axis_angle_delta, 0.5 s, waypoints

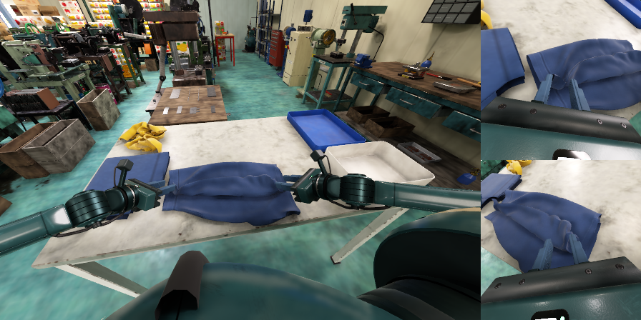R 409 -250 98, 72 39 -57, 47 -88 0, 33. L 500 128 89, 63 -52 -57, -64 -77 0, 33. Base. Head -15 42. Camera 110 -22 509, 72 -19 -67, -26 -97 0

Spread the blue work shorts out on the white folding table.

right position: -0.5 -0.3 1.4; rotation: -0.36 0.73 -0.58 0.9
left position: -0.5 0.5 1.4; rotation: 0.26 0.81 0.52 1.1
base: 0.0 0.0 0.0
